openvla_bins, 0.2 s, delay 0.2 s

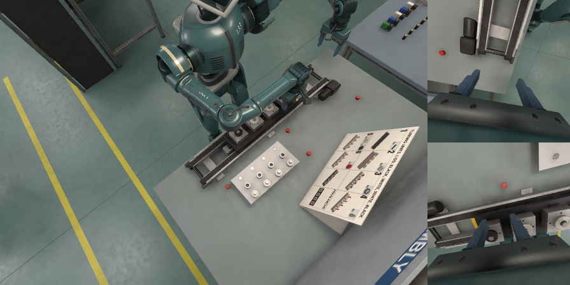R 338 -176 1017, 13 38 92, -77 62 -14, 49. L 534 -441 1057, 13 38 92, -62 -69 37, 80. Base. Camera 1943, -13 -38 -92

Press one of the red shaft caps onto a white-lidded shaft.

133 152 150 128 128 128 113 128 128 128 128 128 128 185 128 128 128
